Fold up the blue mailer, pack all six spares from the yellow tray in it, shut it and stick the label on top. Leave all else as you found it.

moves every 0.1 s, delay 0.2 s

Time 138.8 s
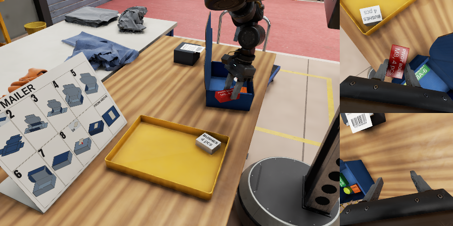C536 R586628580484597484538521590074e637532630 L555630457478597493470500596041e531531427

L509498568500523500500e511499550
L503506564501521500500e511504538
L498517556501518500500e511513528
L493531536501511500500e509527513
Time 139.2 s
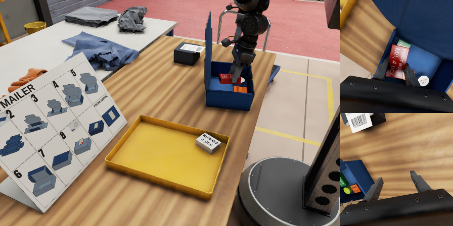C536 R587628580484597484538521590074e637532630 L561629484477597500504501600041e535530453

L490540517e505537497
L489543504e504538490
L489541500e504532491
L492533498
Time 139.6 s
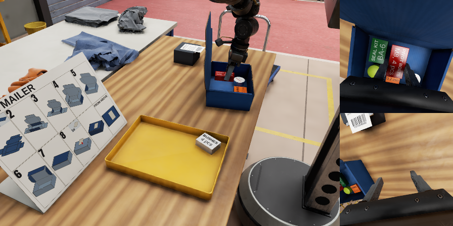C536 R587628581484597484538521590074e637532630 L559639500478598504521501598041e539539460

L496524498
L499512499
hold
hold
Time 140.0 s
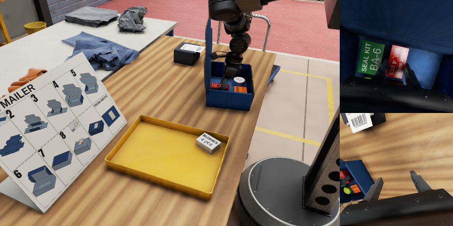C536 R586628580484597484538521590074e637532630 L556653501478597505521500598041e541549458

hold
hold
L500500500500500500515
L500500500500500500514
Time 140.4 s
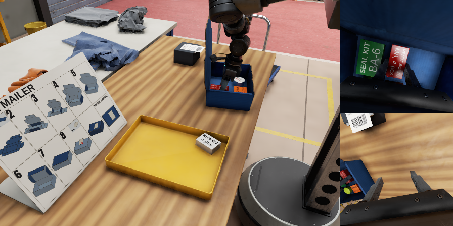C536 R587628580484597484538521590074e637532630 L556654500478597505520500598041e541550457

hold
hold
L502491499
L505476499
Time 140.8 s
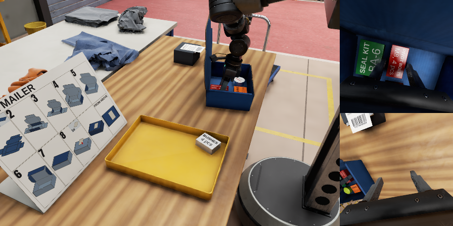C536 R587628580484597484538521590074e637532630 L556654501478597505520500598055e541550457

L509458498
L513445497
L513446483499497500500e494451507
L510460462499490500500e492454497
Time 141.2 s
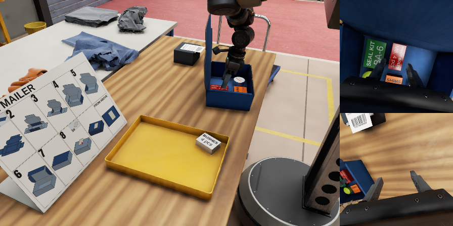C536 R586628580484597484538521590074e637532630 L559643500478597505520499598055e539545458

L503478442499484500500e489471478
L494494432499481500500e486493458
L485504429499479499500e486501443
L480510431500477499500e488504433
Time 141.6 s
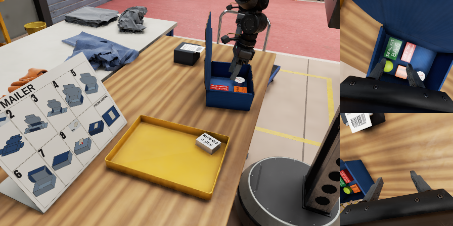C536 R587628581484597484538521590074e637532630 L562628485477597502506500600055e536529456

L475511435500477500500e492507424
L473512436499477500500e499509421
L471512439500477500500
L471514439500477500500
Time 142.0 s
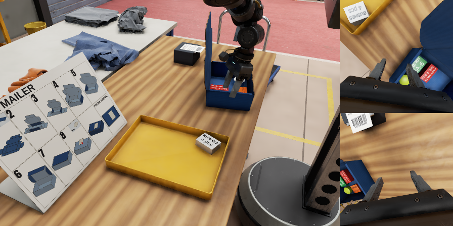C536 R587628580484597484538521590074e637532630 L551633455479597494472500596055e531532422

L472514438500477500500
L471512436500477500500e526509426
L474509442500479500500e527508436
L478508450499482500500
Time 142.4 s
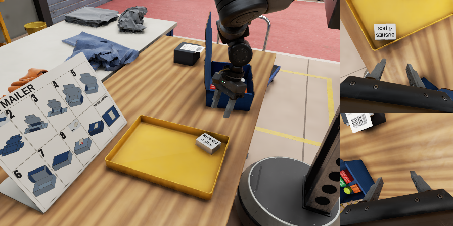C536 R586628580484597484538521590074e637532630 L541638433481598488446500584055e535533399

L484506468500488501500
L492503485
hold
hold
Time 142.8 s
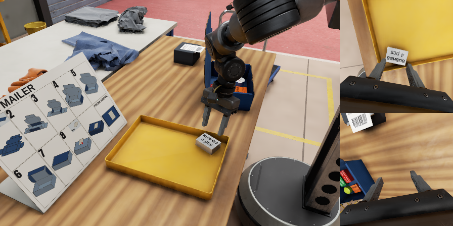C536 R587628580484597484538521590074e637532630 L533641416484598485429500571055e544535379

hold
L500500500500500500532
hold
L500500500
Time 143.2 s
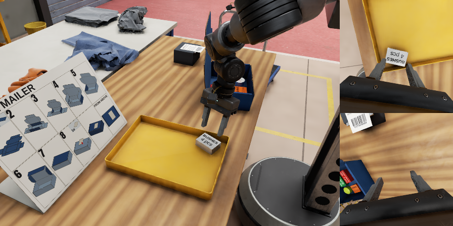C536 R587628580484597484538521590074e637532630 L533641416484597485429500571055e544535378

hold
hold
hold
hold
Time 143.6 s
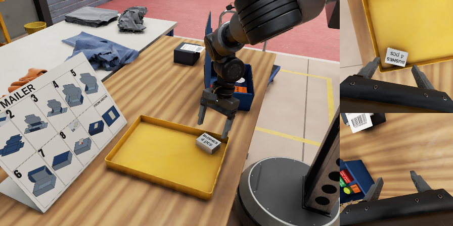C536 R587628580484597484538521590074e637532630 L533641416484597485429500571087e544535378

hold
L500501500
L500509498
L499517497
L498524497
L498526498
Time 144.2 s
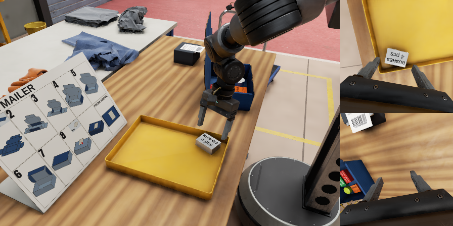C536 R587628580484597484538521590074e637532630 L533643415484597484429500571087e545535378

L499525498500500500500
L500521499
L500513500
hold
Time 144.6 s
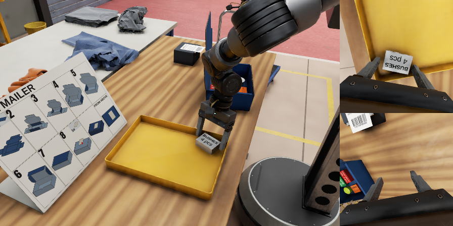C536 R586628580484597484538521590074e637532630 L532653415484597484429500571087e545541380

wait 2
L501499500500500500460
L501499500500500500460
L500499500500500500460
L500500500500500500460
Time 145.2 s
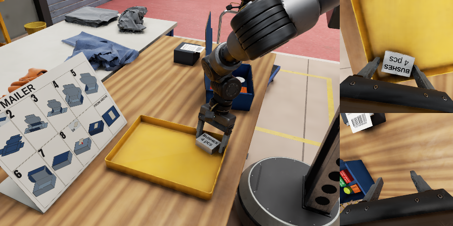C536 R587628580484597484538521590074e637532630 L532655415484597484429500571087e545543381

L500500500500500500460
L500500500500500500490
L500491500500500500490
L500474500500500500490e499483495
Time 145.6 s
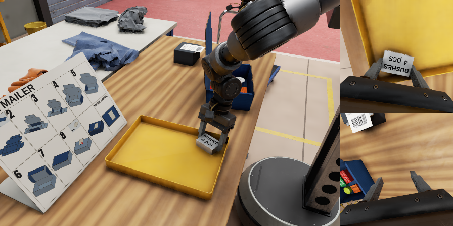C536 R587628580484597484538521590074e637532630 L532655415484597484429500571069e545543381

L500459500e500474490
L500454499e501472491
L500463499
L500481500
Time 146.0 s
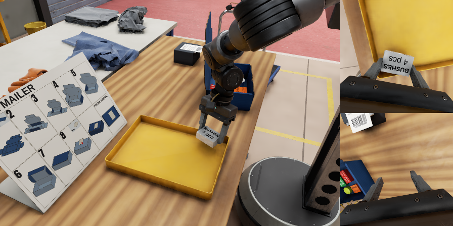C536 R586628580484597484538521590074e637532630 L532642414484598485429499571069e545535377

L500495500
hold
hold
L510495512500504500500
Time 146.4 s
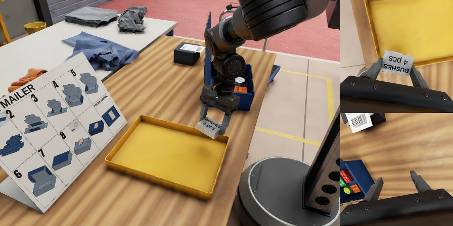C536 R587628580484597484538521590074e637532630 L532637414484598484429500571069e545532376

L521491526500508500500
L530487541500512500500
L533486550499514500500
L532486557499516500500e473500568
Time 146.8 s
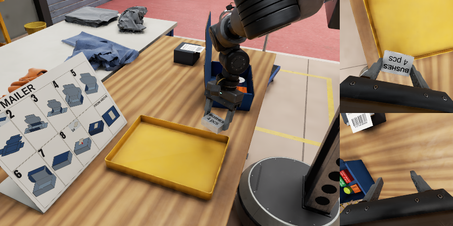C536 R587628580484597484538521590074e637532630 L537635421483598486434500575069e544532379

L529488561500517500500e475492583
L526491564500518500500e480490590
L522494566500518500500e488486593
L517498566500518499500e499490584
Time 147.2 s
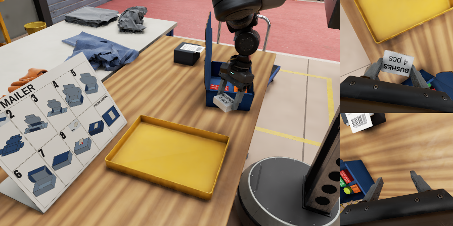C536 R586628580484597484538521590074e637532630 L550630443480597490453500588069e534532404

L512499568500518500500e504495573
L511499568500518500500e509500564
L512498569500519500500e513501560
L514499568500519500500e516500557
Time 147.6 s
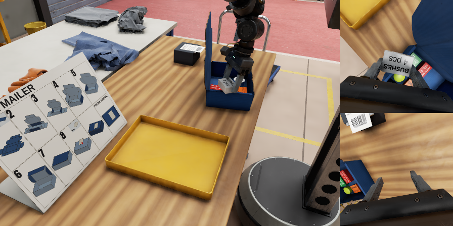C536 R587628580484597484538521590074e637532630 L556629470478597494476500597069e532528438

L515499567501519500500e518501551
L514499566501518500500e520501547
L512500565501518500500e520501542
L507511556501515500500e519510534
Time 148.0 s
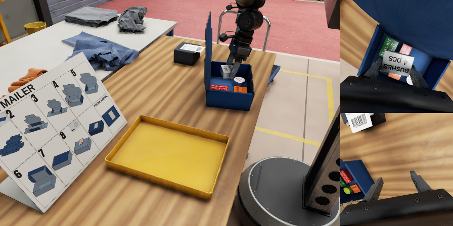C536 R587628580484597484538521590074e637533630 L562629500478597500505501600069e540529465

L501526543501511500500
L494540525
L490546510
L489544502
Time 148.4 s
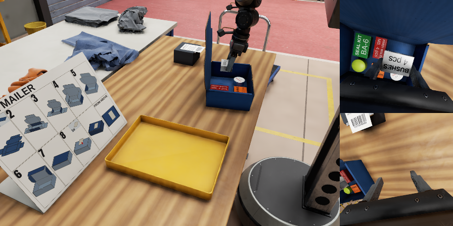C536 R587628580484597484538521590074e637532630 L564635517478598504520501598069e545533475

L490536499
L494526499500500501500
L497520499
L500511499
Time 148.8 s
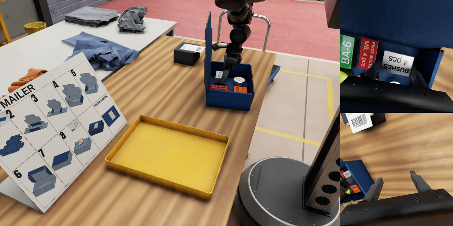C536 R586628580484597484538521590074e637532630 L560651519478597504520500598069e548545475

hold
hold
L500501499
hold
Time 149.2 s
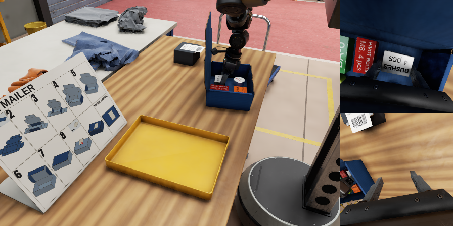C536 R587628580484597484538521590074e637532630 L560655519478597505521500598069e549549475

L500501499500500500514
L500501499500500500509
hold
hold
hold
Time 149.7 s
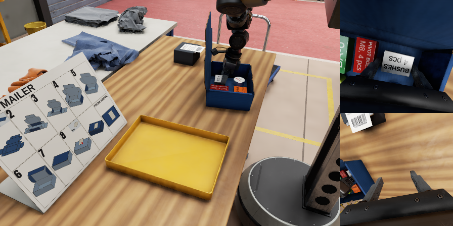C536 R587628580484597484538521590074e637532630 L560655519478597505521500598083e549549475

hold
L502491499
L506476499
L509457498
L512443497
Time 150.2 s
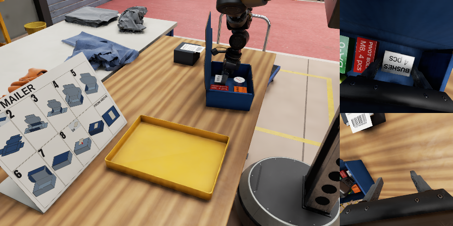C536 R587628580484597484538521590074e637532630 L560653519478597505521500598078e549547475

L509443487502495500500
L500452470506485499500
R496497496499505501500 L490468454511475498500
R489492489496515503500 L481481443515468498500e471490435
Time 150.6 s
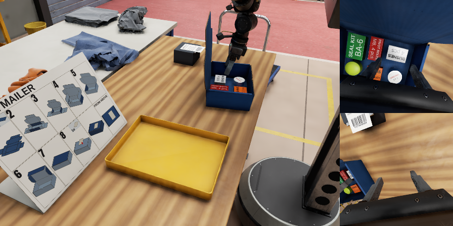C536 R587628580484597484538521590074e637532630 L564635517478597506519498598078e545536474

R482486482494525505500 L478490439517465498500e476496428
R479482478492532507500 L477494439517464498500
R477480477491535508500 L477494442517464498500
R477481477491537509500 L475492442516464499500
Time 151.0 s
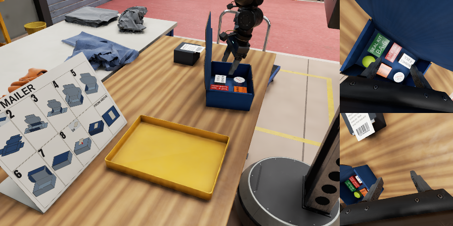C536 R583625577477596483553527581074e637533630 L558626497476596515480480596078e535531451

R476481477491537509500 L475488440516465500500
R476481475490538509500e472499484 L477483437515467502500
R474481478490537508500 L479476437514469505500
R472480481491536508500 L478467441512469507500e512474448
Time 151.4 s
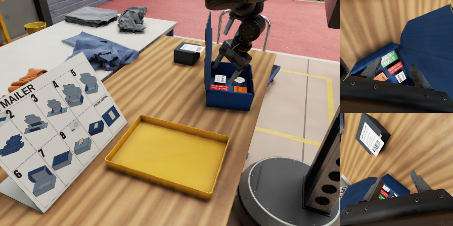C536 R574617568459590488580542543074e633535627 L548622474468592523438461568078e532532417

R462482488493528506500 L469467459509475506500e513471456
R447484495496515503500 L453475487504487504500
R441488501 L444485506
R445491503 L447491513
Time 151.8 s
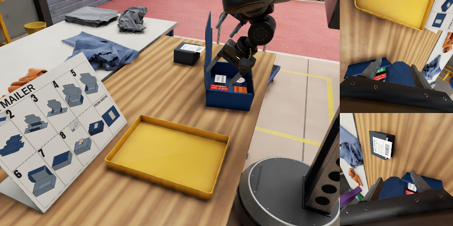C536 R559609560446584500584554495074e615531615 L537610451451584521420447528078e539523388

R461495503 L463495512
R481497502 L482497507
hold
hold
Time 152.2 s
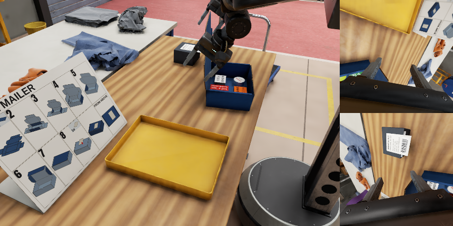C536 R540606561447585501584553493074e610530610 L518607455450584520420446528078e540522385

R501499501500500501500
hold
hold
hold
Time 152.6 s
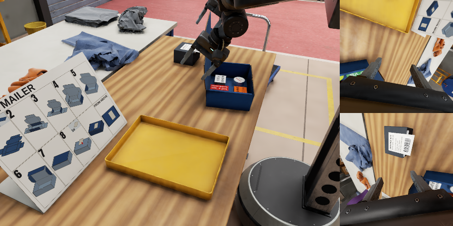C536 R540606561446584501584554494074e610530610 L519606455450584521421446528078e540522385

hold
R500500499
hold
hold
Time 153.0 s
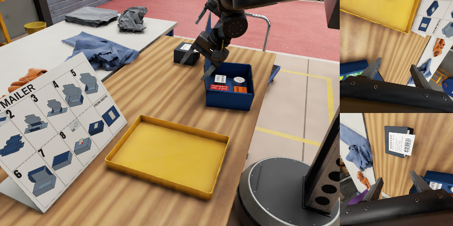C536 R540606561446584501584554494074e610530611 L518606455450584521421446528078e540522385

hold
hold
L500499500500500500496
hold
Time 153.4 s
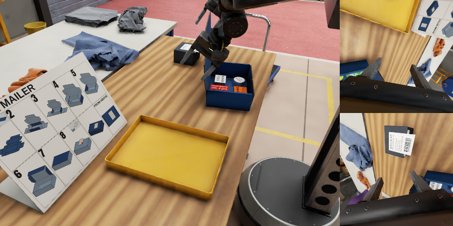C536 R540606561446584501584554493074e610530610 L518606455450584521421446528078e540522385

hold
hold
R499499499 L500500502
R498499493 L500499509
R496499487e490496490 L500498517
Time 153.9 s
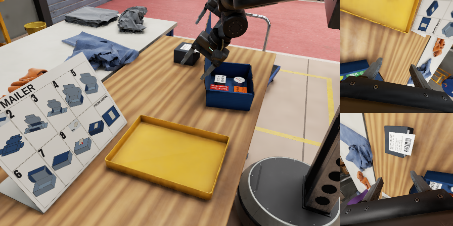C536 R540606561446584501584554493074e610530610 L518606455450584521421446528074e540522385

R496499486 L501498518
R498499488 L503499514
R504500491 L506500507
R509499492500500500500 L510499503
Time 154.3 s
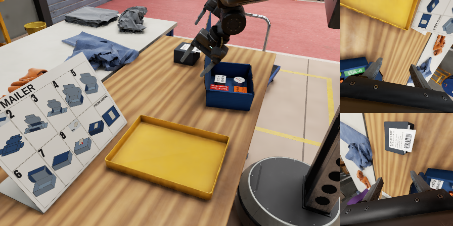C536 R538605557446584501584554494074e607529607 L518606461450584521421446528074e537521393

R512499490 L514499503
R513499489498500500500 L516499504502500499500
R515500486492500498500 L517501506507500495500
R515502485485500495500 L518503508512500489500
